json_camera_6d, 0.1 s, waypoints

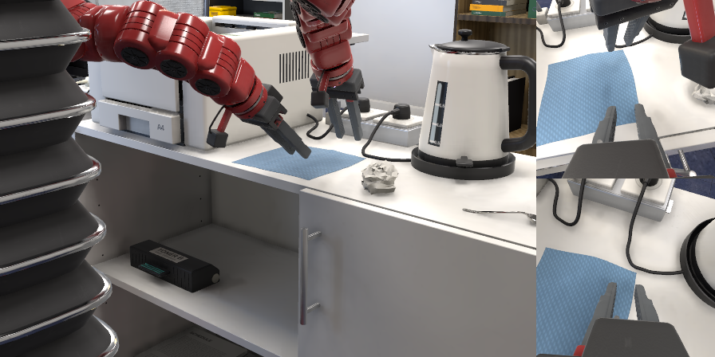R 146 -84 1362, 25 67 70, 88 15 -45, 24. L 49 -50 1279, 55 50 67, 67 22 -71, 24. Camera 1180, 0 -96 -29
{"right": {"position": [0.146, -0.084, 1.362], "rotation": [0.406, -0.729, 0.551, 0.880, 0.148, -0.452], "gripper": 0.024}, "left": {"position": [0.049, -0.050, 1.279], "rotation": [0.506, -0.835, 0.214, 0.666, 0.221, -0.712], "gripper": 0.024}}

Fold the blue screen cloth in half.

{"right": {"position": [0.155, -0.083, 1.372], "rotation": [0.379, -0.762, 0.526, 0.887, 0.136, -0.442], "gripper": 0.024}, "left": {"position": [0.066, -0.049, 1.266], "rotation": [0.488, -0.854, 0.180, 0.652, 0.220, -0.725], "gripper": 0.024}}
